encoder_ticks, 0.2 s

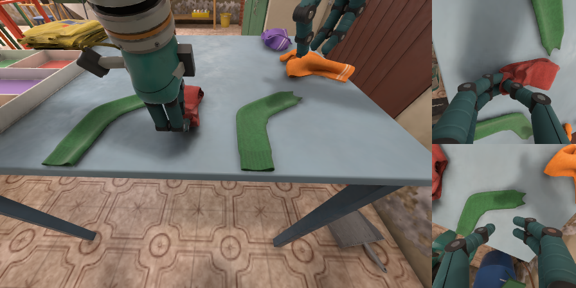R joints 99 57 -89 97 -80 77 -60, 476 -162 132, 0 0 -100, 50 -87 0, 30, tips 0 -24 145, 12 23 147, -12 23 146. L joints 117 34 -124 118 -116 46 117, 409 66 35, 33 -1 -95, 94 -3 33, 0, tips 0 6 144, 12 -7 145, -12 -8 145. Torso joints 482. Base. Head 0 49. Camera 186 0 214, 66 0 -75, 0 -100 0
3174,2691,1032,3155,1135,2919,1360,30,0,-24,145,12,23,147,-12,23,146,3382,2432,636,3394,733,2571,3382,0,0,6,144,12,-7,145,-12,-8,145,482,0,0,2048,2047,2603

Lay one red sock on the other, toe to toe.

3173,2691,1031,3155,1134,2919,1360,30,0,-24,145,12,23,146,-12,23,146,3367,2425,639,3415,690,2593,3430,0,0,4,143,12,-5,144,-12,-6,144,483,0,0,2048,2047,2604
